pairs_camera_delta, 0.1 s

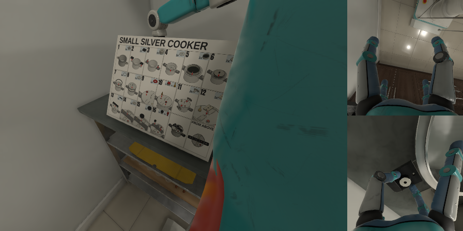R -66 -238 628, 0 79 62, -30 59 -75, 31, tips 0 -22 123, 96 0 109, 0 22 123, -96 0 108. L -343 242 -105, 0 79 61, 87 -31 40, 126, tips 0 73 123, 73 0 123, 0 -73 123, -73 0 123. Base. Head -60 38. Camera 293, 0 -79 -62

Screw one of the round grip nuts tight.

R: position x=+0 y=+0 z=-1 rotation rx=+0.0 ry=-10.2 rz=-8.0 grip=+1 thumb thumb_x=+0 thumb_y=-1 thumb_z=+0 index index_x=+0 index_y=+0 index_z=+0 middle middle_x=+0 middle_y=+0 middle_z=+0 ring ring_x=+1 ring_y=+0 ring_z=+1 | L: position x=+0 y=+0 z=+0 | base forward=+0 left=+0 turn_left=+0.0 | head pan=+0.2 tilt=+0.0
